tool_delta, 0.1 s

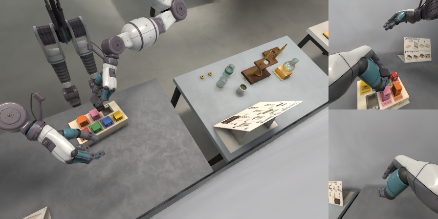R -123 691 211, 75 62 23, 43 -19 -88, 24, tips 22 27 153, 22 88 155, 8 55 93. L -182 843 475, -46 75 -47, -52 20 83, 18, tips 21 -32 153, 23 -84 155, 9 -56 78. Base. Camera 1049, 13 88 46, 99 -15 0

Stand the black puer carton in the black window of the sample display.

R499500500500500500499t500500500i501499500m500500500 L452518517499498495485t501492499i501508498m500500500 B500500500
